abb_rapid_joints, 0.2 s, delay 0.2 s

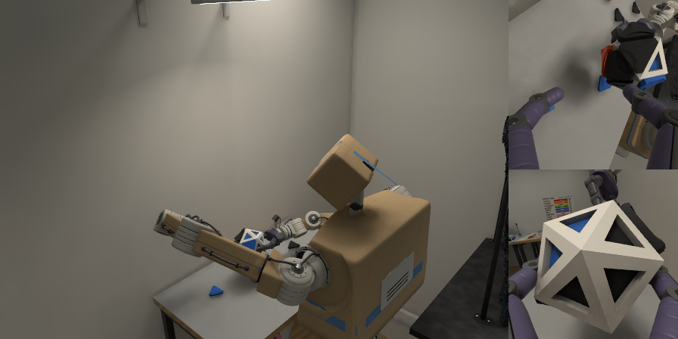R joints 45 27 -54 83 -27 30 142, 459 16 161, 15 99 8, 98 -14 -15, 87, tips 0 -51 145, 0 52 146. L joints 113 25 -134 61 -11 66 -140, 517 146 195, -10 -72 -68, -62 -49 61, 65, tips 0 41 146, 0 -41 147. Torso joints 467. Base. Camera -529 935 1020, 67 -64 -38, -71 -70 -5
T_ROB_R: MoveAbsJ [44.7,26.8,-54.1,83.1,-26.9,30.1,141.9], vmax, fine, tool0;
T_ROB_R: g_MoveTo 86.6;
T_ROB_R: Set_thumb [0.0,-51.4,145.1];
T_ROB_R: Set_index [0.0,51.8,145.9];
T_ROB_L: MoveAbsJ [112.6,25.2,-133.9,61.2,-11.4,66.2,-139.8], vmax, fine, tool0;
T_ROB_L: g_MoveTo 65.3;
T_ROB_L: Set_thumb [0.0,41.2,146.2];
T_ROB_L: Set_index [0.0,-40.7,146.6];
Set_torso [466.7];
Set_base [0.0,0.0,0.0];

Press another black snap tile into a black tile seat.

T_ROB_R: MoveAbsJ [44.7,26.8,-54.1,83.2,-26.9,30.1,141.9], vmax, fine, tool0;
T_ROB_R: g_MoveTo 72.0;
T_ROB_R: Set_thumb [0.0,-22.1,143.6];
T_ROB_R: Set_index [0.0,2.2,135.3];
T_ROB_L: MoveAbsJ [115.9,19.6,-139.5,64.2,-21.4,59.4,-134.3], vmax, fine, tool0;
T_ROB_L: g_MoveTo 65.7;
T_ROB_L: Set_thumb [0.0,41.3,146.2];
T_ROB_L: Set_index [0.0,-41.0,146.6];
Set_base [0.1,0.0,0.0];
